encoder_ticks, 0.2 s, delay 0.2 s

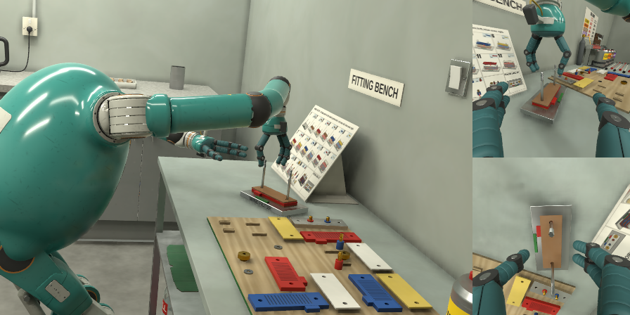R joints 118 41 -71 62 91 -98 41, 632 -105 138, 0 -4 -100, 99 11 0, 67, tips 0 -43 146, 12 41 146, -12 41 147. L joints 72 66 -59 110 14 6 145, 559 20 129, 42 -90 -8, -91 -42 0, 126, tips 0 75 145, 12 -74 147, -12 -74 147. Torso joints 368. Base. Camera -479 -1547 583, 54 80 -24, 84 -53 11
3385,2518,1237,2754,3078,937,2510,67,0,-43,146,12,41,146,-12,41,147,2871,2798,1379,3301,2210,2121,3698,126,0,75,145,12,-74,147,-12,-74,147,368,0,0,2048

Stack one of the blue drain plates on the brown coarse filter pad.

3372,2625,1270,2888,3099,906,2488,68,0,-43,146,12,42,147,-12,42,147,2871,2798,1379,3301,2210,2121,3698,126,0,75,145,12,-74,147,-12,-74,147,368,0,0,2048
